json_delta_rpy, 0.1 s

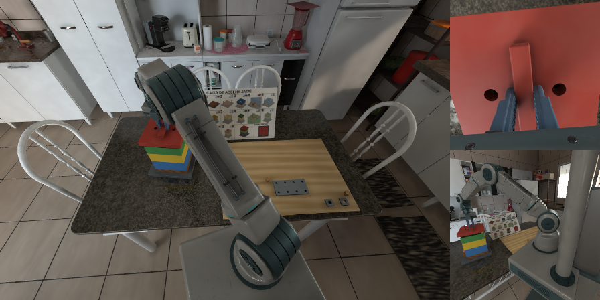R 654 191 274, 0 0 -100, -40 -91 0, 20. Base. Camera -3 126 838, 60 -21 -77, -33 -95 0

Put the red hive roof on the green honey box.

{"arm": {"position": {"x": -0.2, "y": -0.3, "z": -3.5}, "grip": 0.00}}
